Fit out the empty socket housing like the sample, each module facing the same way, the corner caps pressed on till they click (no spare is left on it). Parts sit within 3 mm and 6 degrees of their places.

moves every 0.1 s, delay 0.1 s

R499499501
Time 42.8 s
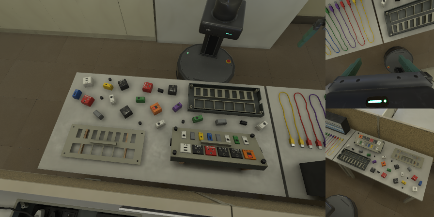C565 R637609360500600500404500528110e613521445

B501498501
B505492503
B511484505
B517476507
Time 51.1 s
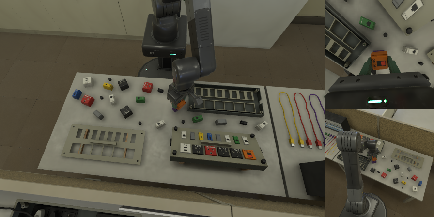C565 R517659330499600500430499429044e516528388

R569500501500484499500
R569500501500484499500
R568499501500484499500
R568499501500484499500
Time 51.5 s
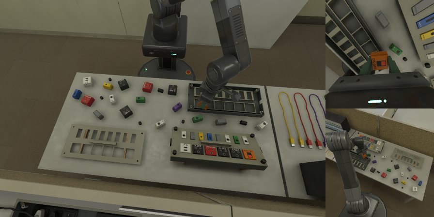C565 R547659330499600500449500414044e531532390

R568499501500484499500
R568500501500484499500
R566499501500485499500
R562499500500485499500
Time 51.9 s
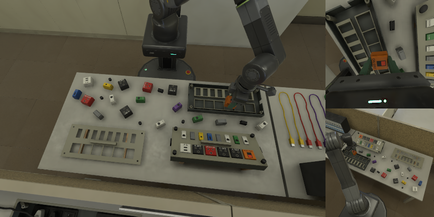C565 R576659331499600500471500404044e546538391

R551501500500488499500
R535506501500492499500
R520511501499495499500
R508517501
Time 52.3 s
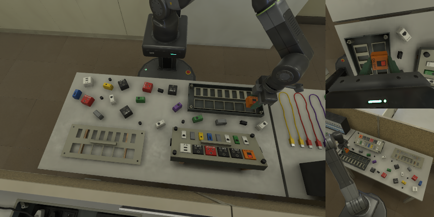C565 R599661331500600501488501401044e557546392

R501515500
R499507501500500500500
R499500501
hold
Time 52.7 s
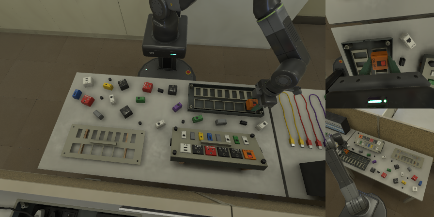C565 R601667331500600500490500400044e560549390

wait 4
R499498501
hold
hold
hold
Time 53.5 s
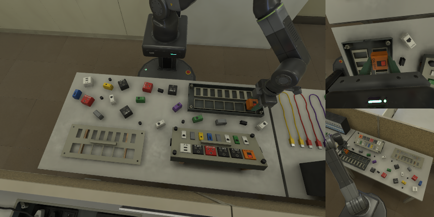C565 R601666331500600500490500400044e560549390

R499500500
R500502499
R501504499
R501504500
R500504501
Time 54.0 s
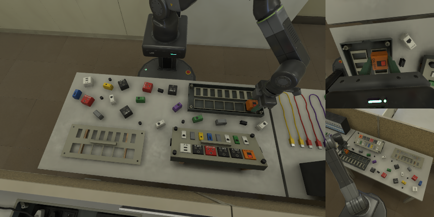C565 R601668330500600500490500400044e560550390

R499505501
R499505501
R499505501
R499504501
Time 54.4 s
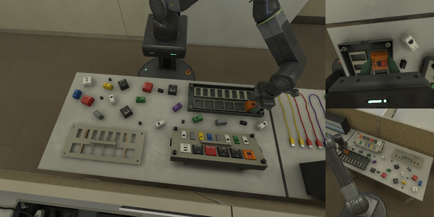C565 R601670330500600500490500400044e561551389

R499504501
R499505501
R499505501
R499504501
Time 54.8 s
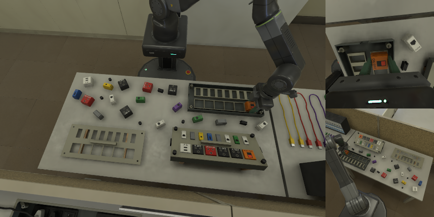C565 R601673331500600500490500400044e562553388

R499502501
hold
hold
R499499501
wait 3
R499499501500500500514
R499499501500500500507
hold
hold
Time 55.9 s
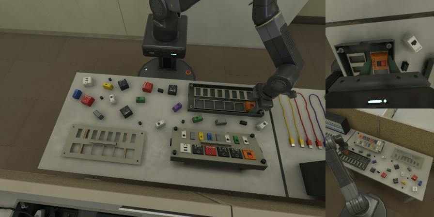C565 R601673331500600500490500400044e562553388

hold
hold
R500497500
R499490500
R498482501500501500500
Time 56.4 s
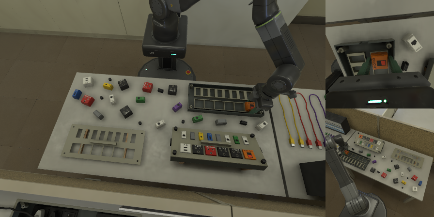C565 R601673331500600500490500400051e562553388

R495475501500502500500
R488476500500505500500
R476485500500511500500
R462494500500517500500
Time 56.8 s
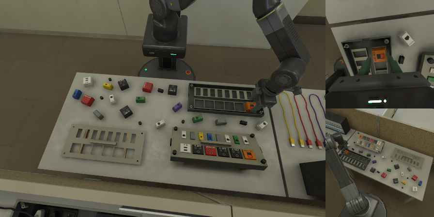C565 R599664330500600500486500401051e558547390

R448498499500523500500
R438499499500528500500
R434499499500530500500
R433499499500530500500
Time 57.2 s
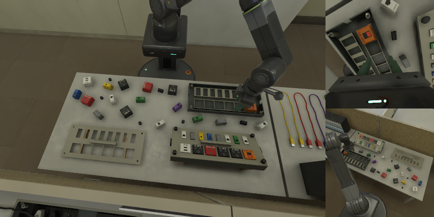C565 R578663330500600500455500411051e547540390

R433499499500529500500
R434499499500529501500
R434499499500530501500
R434499499500530501500
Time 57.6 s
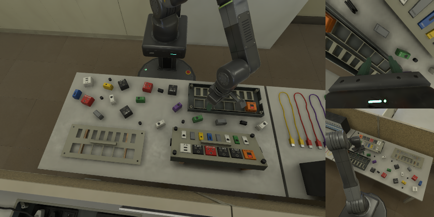C565 R549663329501600500421501439051e533534387

R433500500500530500500
R433499500500530500500
R434499499500530501500
R434499499500530501500
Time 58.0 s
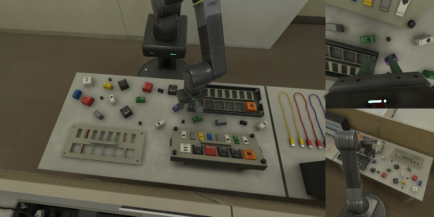C565 R521663328501600500402501480051e519531385

R434499499500529501500
R434499499500529501500
R434500499500530501500
R434500499500530501500
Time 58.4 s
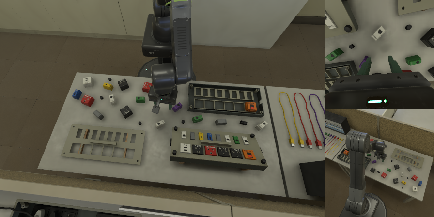C565 R493663327500600500403500524051e504531382

R434499499500530500500
R437499498500529500500
R443500499500525501500
R454501499500520501500
